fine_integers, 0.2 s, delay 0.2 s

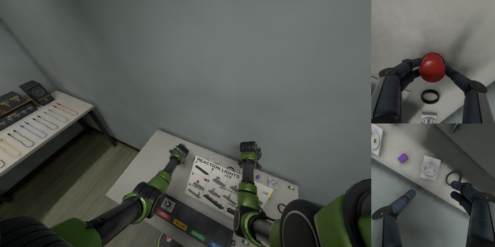R 488 -436 128, 0 0 -100, -18 98 0, 69, tips 0 -44 145, 12 43 146, -12 43 146. L 598 -7 37, 0 0 -100, 100 -6 0, 39, tips 0 28 144, 12 -29 147, -12 -27 146. Base. Camera 113 -7 995, 66 -4 -75, -6 -100 0
48756,-43623,12798,2883,-31244,-40,6934,0,-4384,14521,1151,4260,14628,-1152,4260,14618,59828,-748,3658,-22889,-21492,17,3920,0,2827,14444,1152,-2869,14655,-1151,-2735,14586,0,0,0

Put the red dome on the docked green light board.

48686,-43599,12855,2884,-31249,-36,6984,0,-4407,14522,1152,4290,14630,-1151,4291,14620,53040,1343,9875,-22595,-21830,-14,2445,0,1929,14228,1152,-1979,14418,-1152,-2034,14430,15,-1,0
